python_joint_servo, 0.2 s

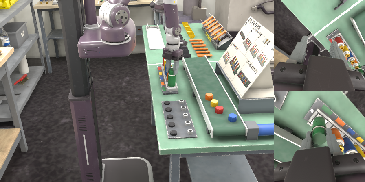R joints -33 34 46 90 1 10 164, 335 -5 976, -1 0 -100, -75 66 1, 33. L joints 40 25 18 114 0 22 0, 321 410 1111, 1 1 -100, 64 -77 0, 57. Torso joints 911. Base. Camera 112 -1519 1683, 2 88 -47, 100 -4 -4
right.servo_j([-0.583, 0.586, 0.807, 1.576, 0.023, 0.181, 2.857])
right.gripper.move(0.033)
left.servo_j([0.699, 0.439, 0.306, 1.996, -0.006, 0.390, 0.002])
left.gripper.move(0.057)
torso.move(0.911)
base.move(0.000, 0.000, 0.000)

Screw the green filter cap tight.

right.servo_j([-0.586, 0.589, 0.809, 1.575, 0.020, 0.177, 2.853])
right.gripper.move(0.049)
